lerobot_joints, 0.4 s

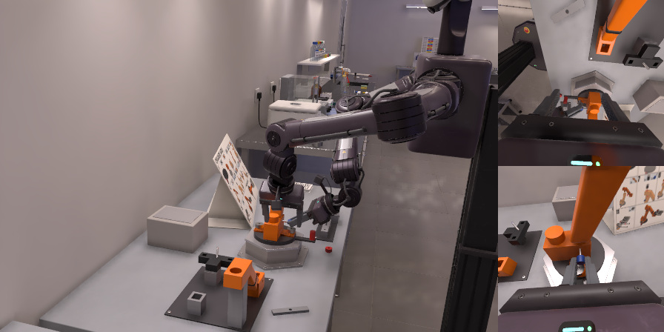R joints 67 -12 -122 80 -55 -73 -5, 448 116 920, 82 7 -57, 8 -100 0, 14. L joints 85 80 -102 103 -61 17 29, 422 332 1017, 4 -42 -91, 100 9 0, 80. Torso joints 876. Base. Camera 98 1473 1525, 34 -90 -29, -93 -36 4
{"right_j1.pos": 67.3, "right_j2.pos": -11.7, "right_j3.pos": -122.2, "right_j4.pos": 79.9, "right_j5.pos": -55.5, "right_j6.pos": -72.9, "right_j7.pos": -4.6, "right_grip.pos": 13, "left_j1.pos": 84.9, "left_j2.pos": 80.1, "left_j3.pos": -102.5, "left_j4.pos": 102.6, "left_j5.pos": -61.4, "left_j6.pos": 17.3, "left_j7.pos": 28.6, "left_grip.pos": 73, "t1.pos": 876.4, "forward.pos": 0.0, "left.pos": 0.0, "turn_left.pos": 0.0}

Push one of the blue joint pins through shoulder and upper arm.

{"right_j1.pos": 67.6, "right_j2.pos": -11.1, "right_j3.pos": -122.6, "right_j4.pos": 79.4, "right_j5.pos": -51.6, "right_j6.pos": -72.5, "right_j7.pos": -8.1, "right_grip.pos": 0, "left_j1.pos": 84.7, "left_j2.pos": 80.0, "left_j3.pos": -102.6, "left_j4.pos": 102.5, "left_j5.pos": -61.2, "left_j6.pos": 17.2, "left_j7.pos": 28.5, "left_grip.pos": 73, "t1.pos": 877.7, "forward.pos": 0.1, "left.pos": 0.0, "turn_left.pos": 0.0}
